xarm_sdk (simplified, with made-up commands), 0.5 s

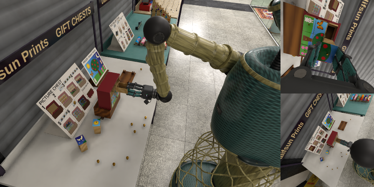R 651 -280 204, 97 -22 0, 0 0 100, 44. Base. Camera 621 647 987, -3 -75 -66, -100 0 5
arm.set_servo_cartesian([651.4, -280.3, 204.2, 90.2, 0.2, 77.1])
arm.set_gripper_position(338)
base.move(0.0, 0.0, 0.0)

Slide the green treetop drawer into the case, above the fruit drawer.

arm.set_servo_cartesian([664.3, -283.6, 204.8, 90.2, 0.2, 76.6])
arm.set_gripper_position(267)
